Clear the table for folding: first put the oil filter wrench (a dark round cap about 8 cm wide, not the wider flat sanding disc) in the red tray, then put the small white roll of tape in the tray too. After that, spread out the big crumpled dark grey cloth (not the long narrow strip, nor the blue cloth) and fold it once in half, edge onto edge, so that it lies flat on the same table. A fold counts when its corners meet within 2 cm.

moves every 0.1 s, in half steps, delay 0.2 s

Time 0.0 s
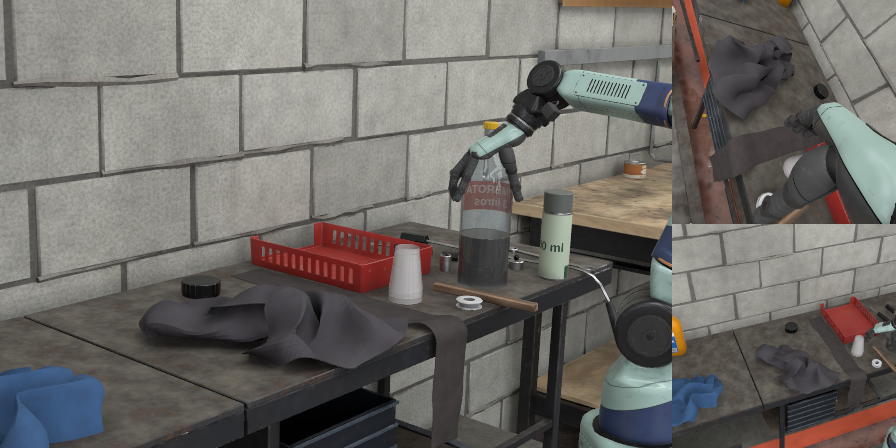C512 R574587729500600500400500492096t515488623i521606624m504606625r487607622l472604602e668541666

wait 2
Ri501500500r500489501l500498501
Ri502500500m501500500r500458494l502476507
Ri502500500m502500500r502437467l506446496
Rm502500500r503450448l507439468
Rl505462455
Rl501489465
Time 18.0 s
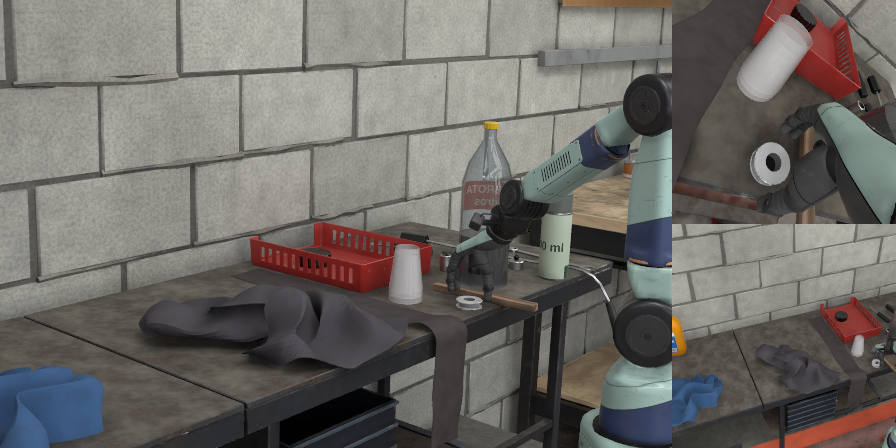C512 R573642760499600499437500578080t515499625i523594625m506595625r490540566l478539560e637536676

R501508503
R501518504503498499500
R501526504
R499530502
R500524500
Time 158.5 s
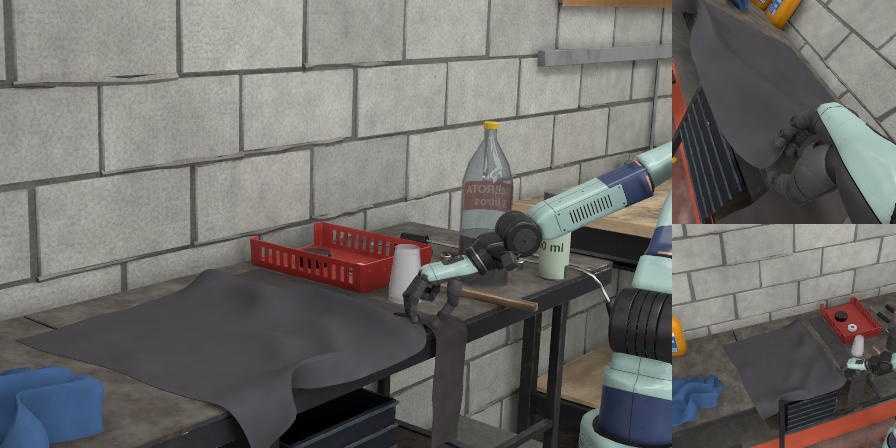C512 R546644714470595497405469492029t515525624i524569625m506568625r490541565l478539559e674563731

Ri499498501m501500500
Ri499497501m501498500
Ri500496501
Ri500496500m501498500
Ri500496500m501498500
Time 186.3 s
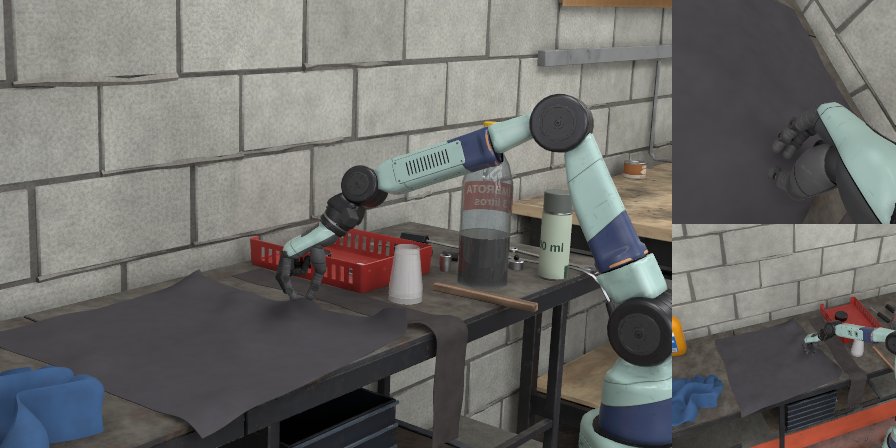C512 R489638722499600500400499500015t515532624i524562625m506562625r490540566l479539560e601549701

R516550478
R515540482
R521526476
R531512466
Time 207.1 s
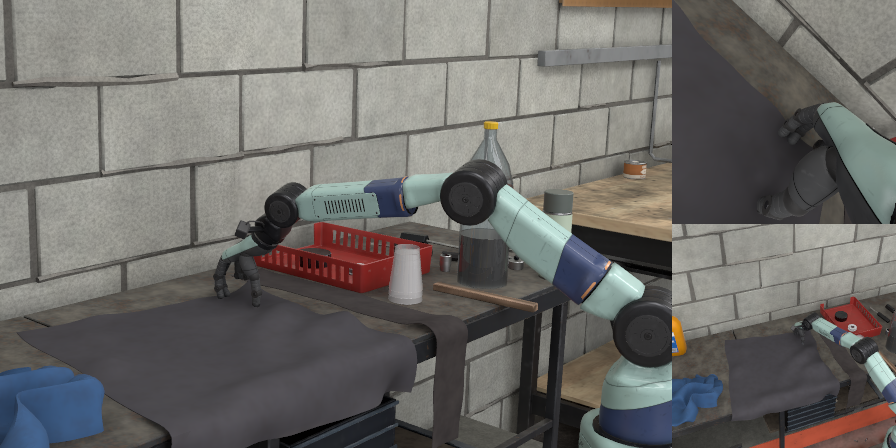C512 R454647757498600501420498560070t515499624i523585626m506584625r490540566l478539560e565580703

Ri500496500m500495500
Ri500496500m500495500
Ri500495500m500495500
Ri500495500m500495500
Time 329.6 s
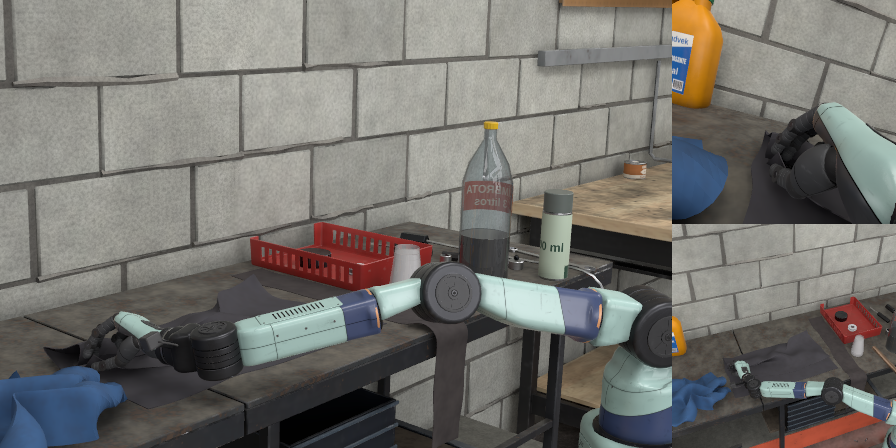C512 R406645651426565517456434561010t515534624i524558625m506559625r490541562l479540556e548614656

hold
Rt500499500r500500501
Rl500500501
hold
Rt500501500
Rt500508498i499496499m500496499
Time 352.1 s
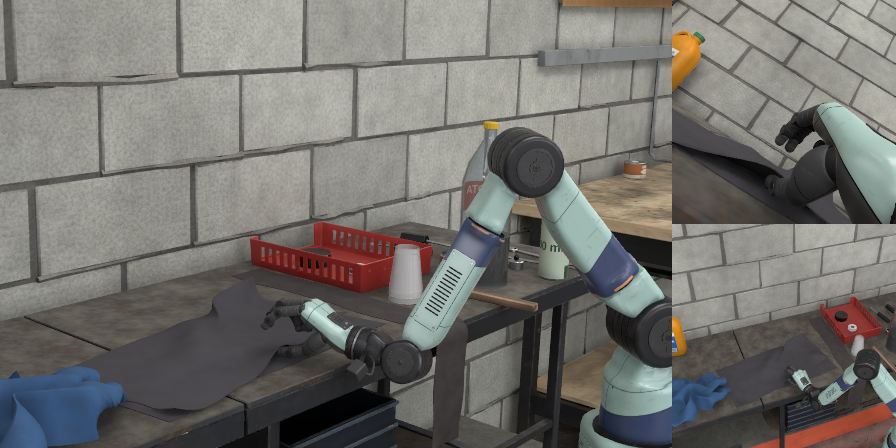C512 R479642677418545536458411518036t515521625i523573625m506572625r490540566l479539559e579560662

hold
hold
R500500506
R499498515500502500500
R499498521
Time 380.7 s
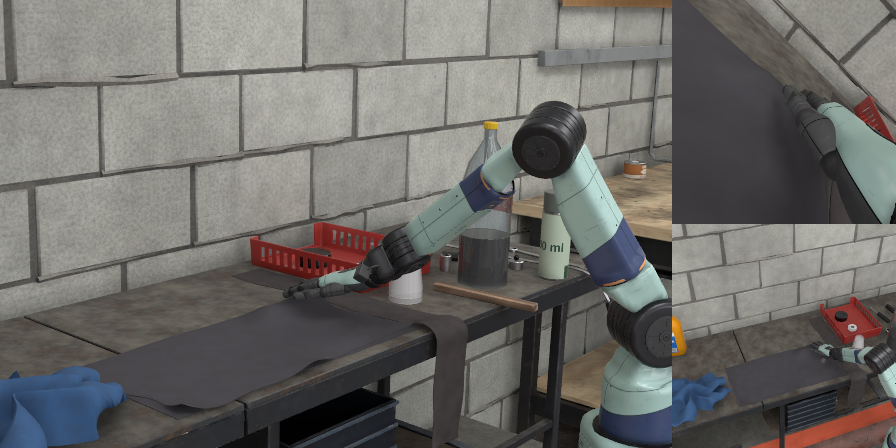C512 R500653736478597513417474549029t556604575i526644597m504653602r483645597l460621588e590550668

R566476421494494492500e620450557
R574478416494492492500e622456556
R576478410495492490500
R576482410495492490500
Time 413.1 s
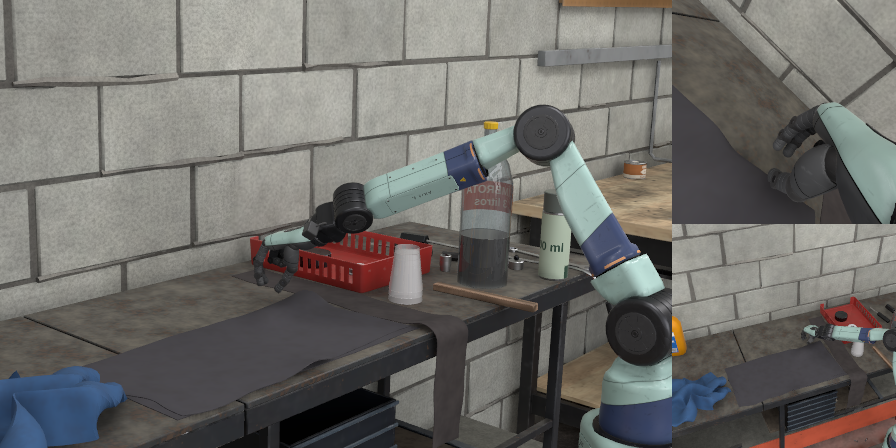C512 R473636745475596512413472541021t515529624i524565626m506565625r490540566l479539559e597555713

R532496535
R519498519
hold
hold
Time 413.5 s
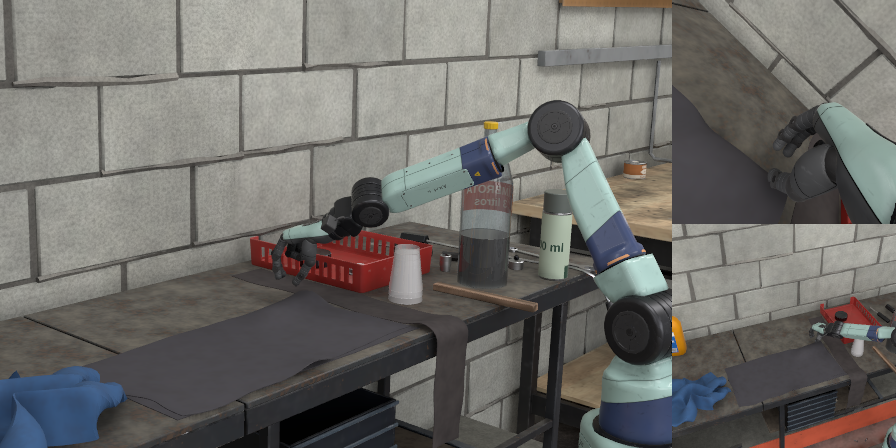C512 R481635754475596512413472541021t515529624i524565626m506565625r490540566l479539559e605554718

hold
R497516508501502498500
R497532516
R496542518
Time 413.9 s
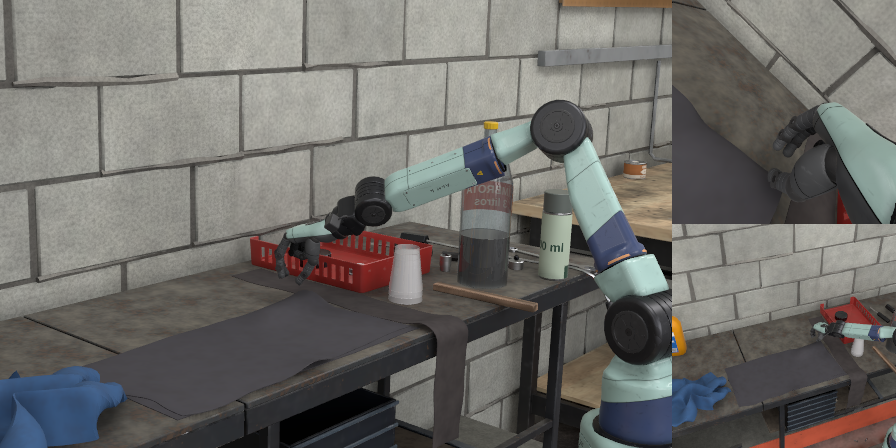C512 R482635754475596512413472541021t515529624i524565626m506565625r490540566l479539559e605554718

R498540516
R497536508
R499532504
R499530502
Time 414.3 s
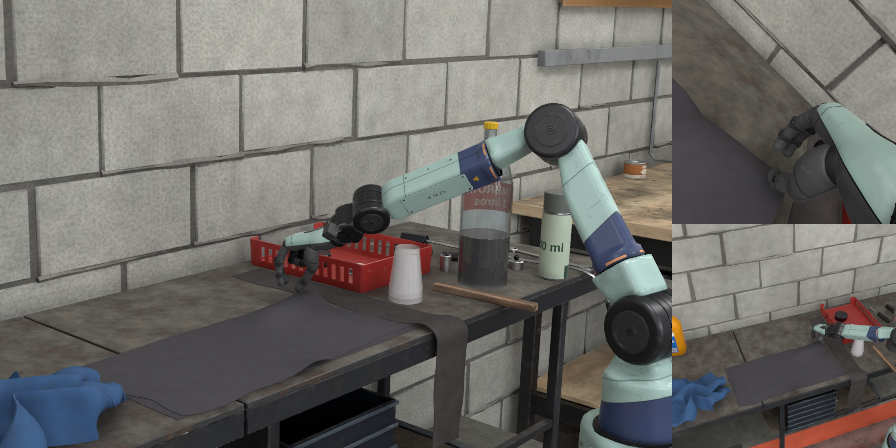C512 R481640757476596512413473542021t515529624i524565626m506565625r490540566l479539559e602556719

R499528502
R500520500
hold
Rt500499500
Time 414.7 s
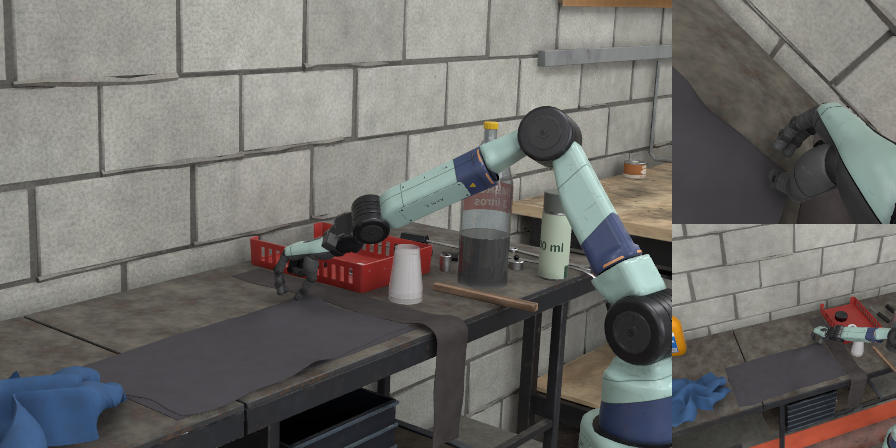C512 R481645757476596512413473542021t515529624i524565626m506565625r490540566l479539559e599557719

hold
hold
Rt500498501
hold
Rt501497501
hold
R500506500
Rt500496501
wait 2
R500490500t501496501
R500472500e513494500
R500458500t501496501e520490503
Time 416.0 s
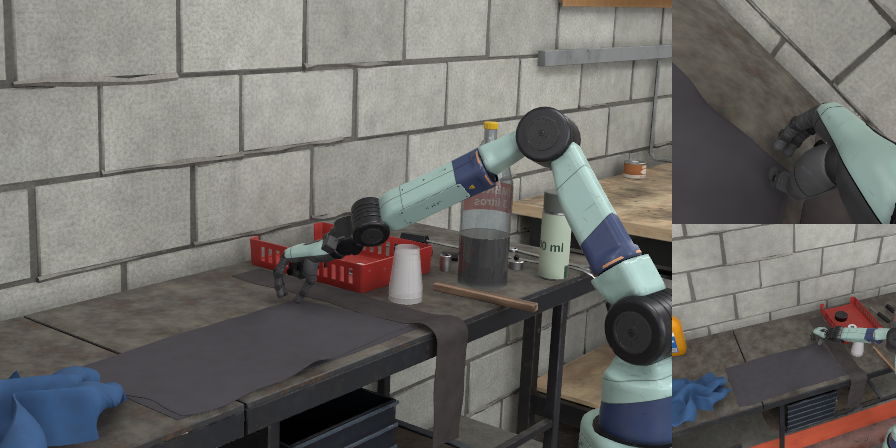C512 R481646757475596512413473542020t515530624i524565626m506565625r490540566l479539559e599557718

R503448499t500500499e525488502
R506452496t499502499e527488501
R514454490e530482494
R537460475501504503500e536466464
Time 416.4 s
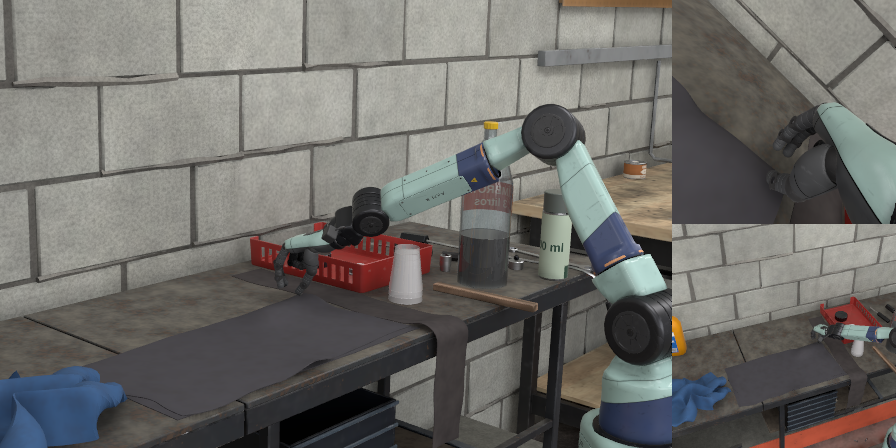C512 R481639757476596512413473542023t515527624i524565626m506565625r490540566l479539559e602556719

R560464457503506503500t500501500e544448431
R585468439502510505500e553432392
R600472427502510505500
R611474420502512505500
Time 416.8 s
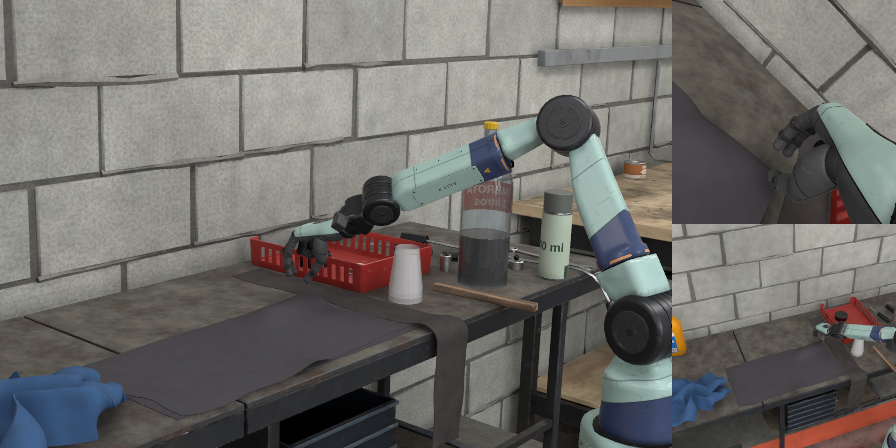C512 R487633753474596514415471543021t515529624i524565626m506565625r490540566l479539559e607551714

R616476418504512506500
R617476416504512506500
R617476416502512505500
R617478416502512505500
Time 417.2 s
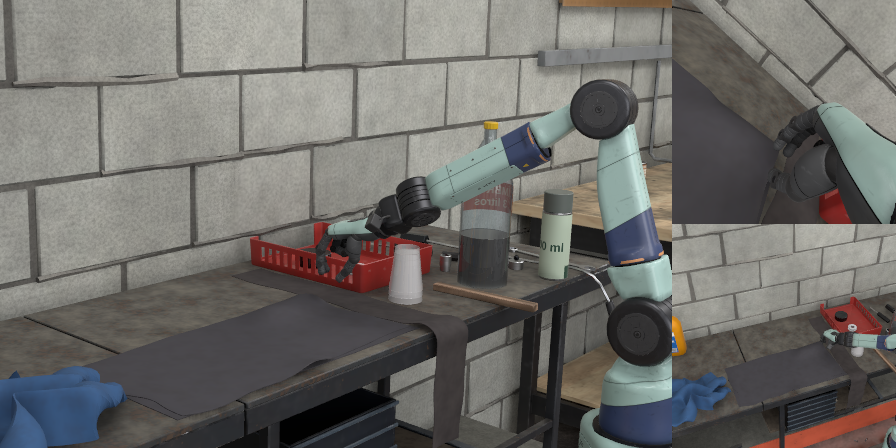C512 R507628739472594518419467548021t515529624i524565626m506565625r490540566l479539559e620539686

R613480419502512505500
R599484429503510503500
R579488445503508503500
R551494465
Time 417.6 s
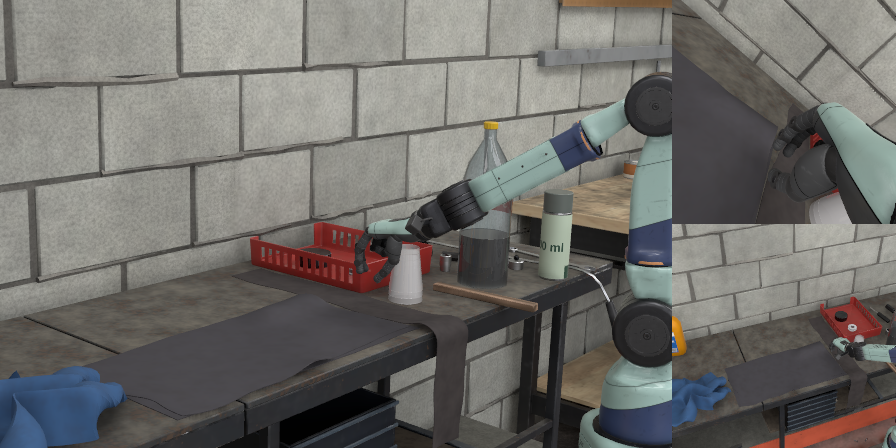C512 R523625727470593521423464553021t515529624i524565626m506565625r490540566l479539559e635536677

hold
hold
hold
hold
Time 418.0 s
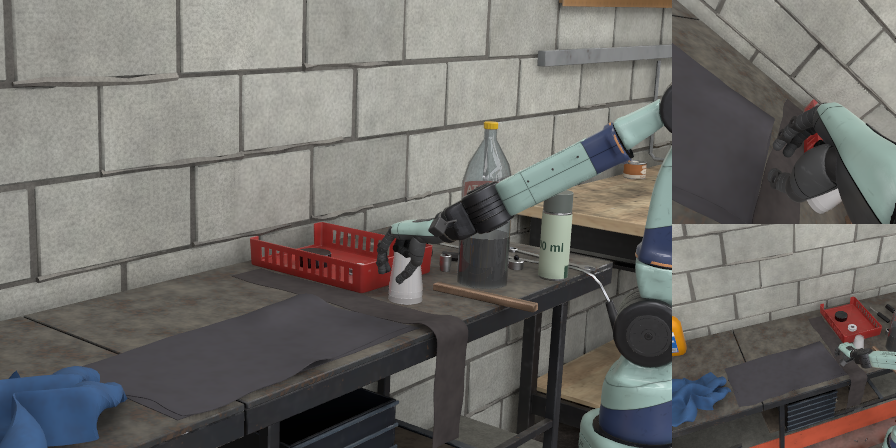C512 R531623721469593522425462554021t515529624i524565626m506565625r490540566l479539559e647537672

hold
hold
hold
R499500502
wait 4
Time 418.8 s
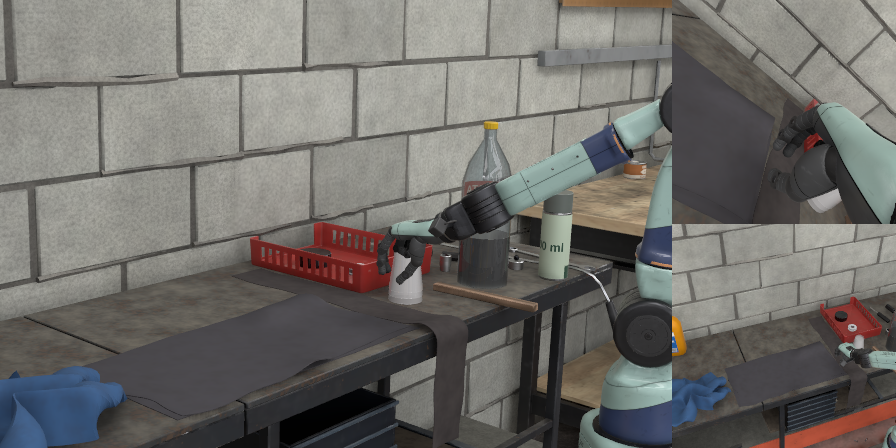C512 R531623722470593522425462554021t515529624i524565626m506565625r490540566l479539559e647537672

Re503500510
hold
Re505500517
hold
Re505500515
hold
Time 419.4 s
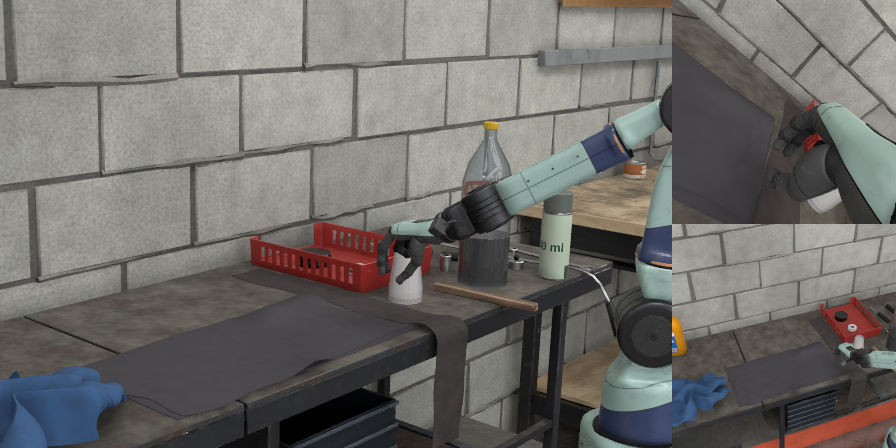C512 R531623722470593522425462554021t515529624i524565626m506565625r490540566l479539559e648537674

Re505500517
hold
Re505500517
hold
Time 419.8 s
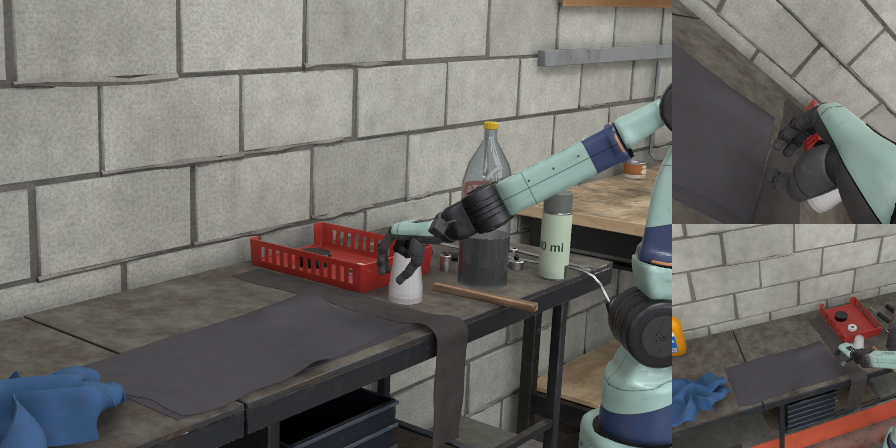C512 R531623722470593522425462554021t515529624i524565626m506565625r490540566l479539559e649537676

Re506502519
hold
Re506502525
R500498500t500497500i500503500m500503500
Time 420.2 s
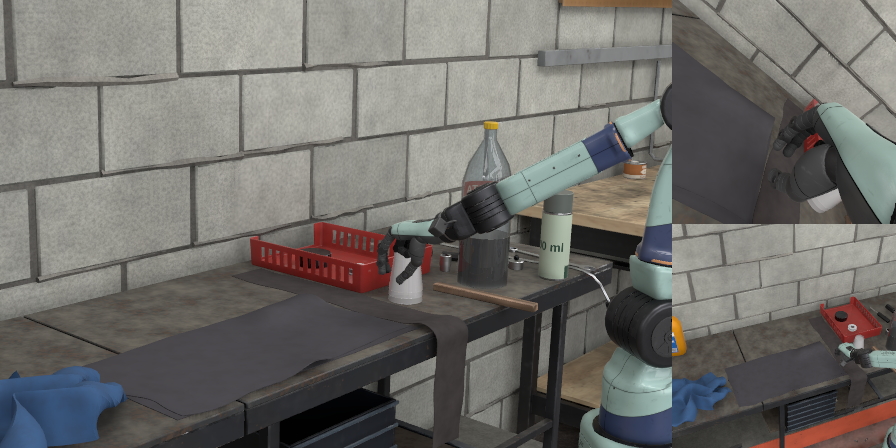C512 R531623722470593522425462554021t515529624i524565626m506565625r490540566l479539559e649537678

R510482489499498497500t500485500i500515500m500515500e537508545
R524462474497496497500t500476500i500524500m500524500e568518564
R539442461496494494500e596530587
R548432453494494492500i500510499e603540594
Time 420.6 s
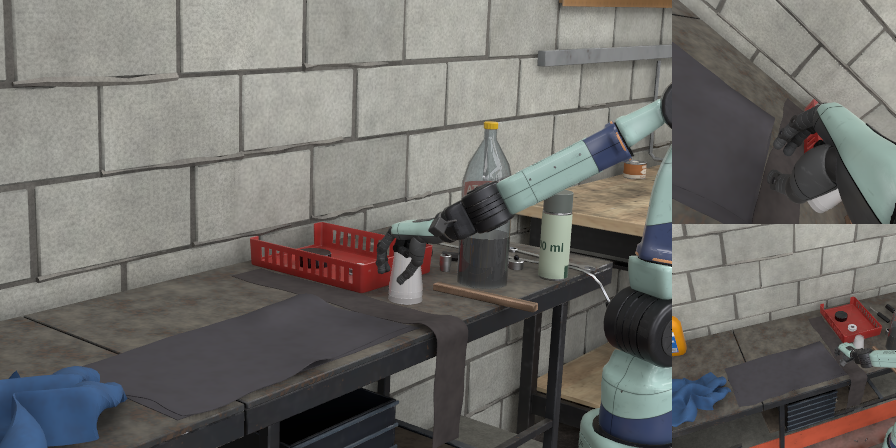C512 R532622721470593522425463554039t515521625i524574626m507574626r490540566l479539559e654538685

R554426449495492490500
R555424447493492489500
R555424445493492491500
R555424447493492491500
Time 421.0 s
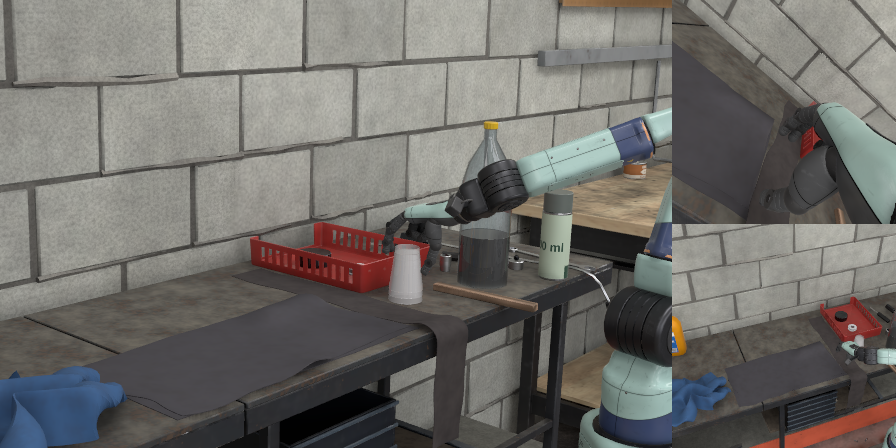C512 R538613715472594519422466553069t515505624i524589625m507589625r490540566l479539559e666543696

R551430452494492492500
R542440460496494492500
R527458471
R514476484
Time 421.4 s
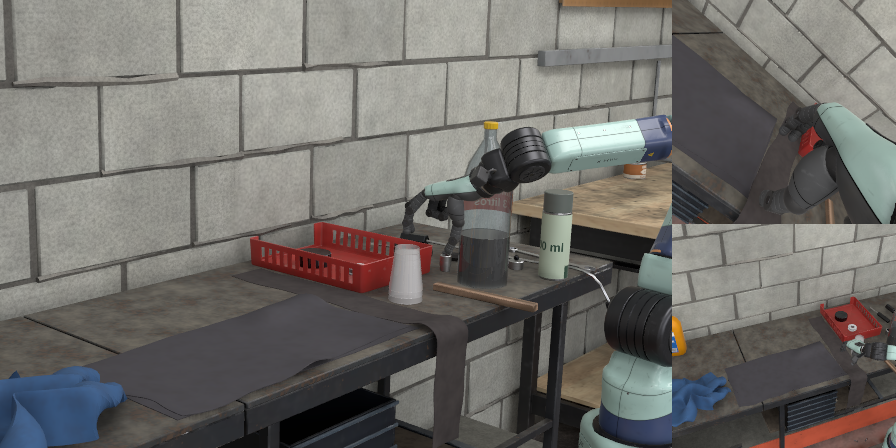C512 R547601706476596515418472550070t515504624i524589625m507589625r490540566l479539559e677550707

hold
hold
hold
hold
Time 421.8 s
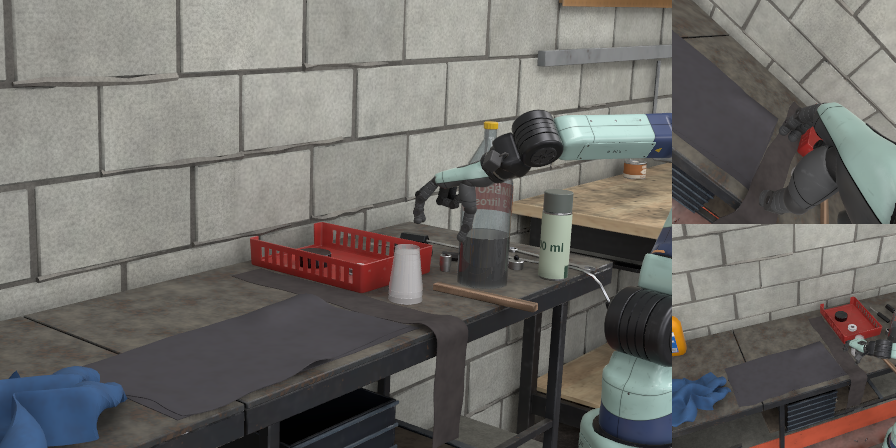C512 R551596702478597513417474549070t515504624i524589625m507589625r490540566l479539559e679552710

hold
hold
hold
hold
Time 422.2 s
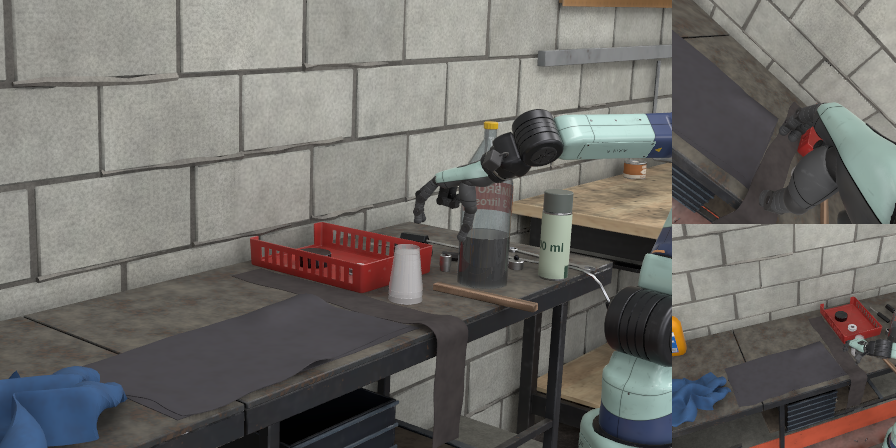C512 R551595702478597513417474549070t515504624i524589625m507589625r490540566l479539559e679552710

hold
hold
hold
hold
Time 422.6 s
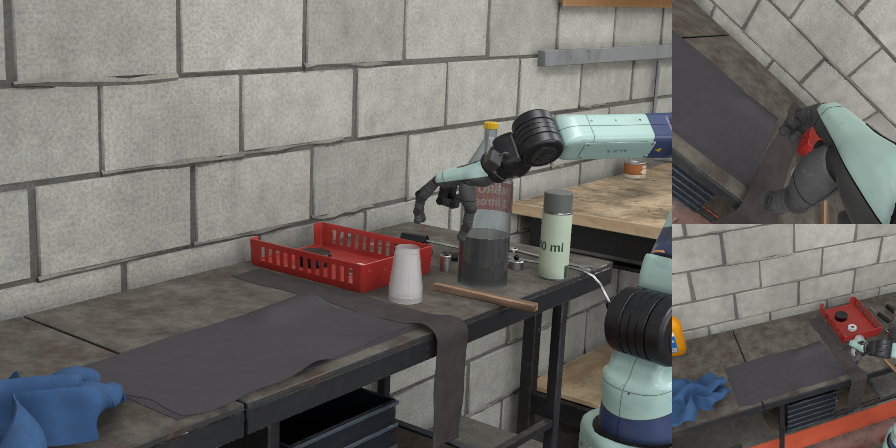C512 R551595702478597513417474549070t515504624i524589625m507589625r490540566l479539559e679552710

done
